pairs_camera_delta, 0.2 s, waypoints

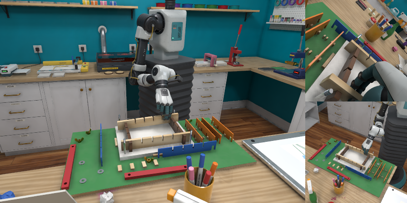R 63 75 965, -8 94 34, 24 35 -90, 6, tips 15 35 124, 24 56 126, 7 56 126, -10 43 56, -22 42 50. Base. Camera 522, 2 -92 -39

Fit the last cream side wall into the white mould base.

position x=+0 y=+0 z=+0 rotation rx=+0.0 ry=+0.2 rz=+0.1 grip=-6 thumb thumb_x=+4 thumb_y=+25 thumb_z=-10 index index_x=-2 index_y=-10 index_z=-4 middle middle_x=-2 middle_y=-14 middle_z=-7 ring ring_x=+0 ring_y=+0 ring_z=+0 little little_x=+0 little_y=+0 little_z=+0 | base forward=+0 left=+1 turn_left=+0.0
